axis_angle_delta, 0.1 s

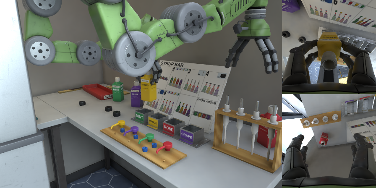R 569 -305 1100, 0 0 -100, 16 99 0, 126, tips 18 -74 147, 18 74 147, -18 74 147, -18 -74 147. L 506 133 1000, 0 0 -100, 21 -98 0, 50, tips 18 33 146, 18 -33 146, -18 -33 146, -18 33 146. Base. Camera -190 -641 1220, 62 74 -27, 76 -65 -3

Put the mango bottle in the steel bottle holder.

right position: -0.1 0.1 0.0
left position: -0.3 -1.0 -0.3; rotation: 0.00 0.03 -1.00 1.5; gripper: 3.5; thumb: 0.0 -2.0 -0.5; index: 0.0 3.0 -0.9; middle: 0.0 3.0 -0.9; ring: 0.0 -2.9 -0.9
base: 0.0 0.0 0.0
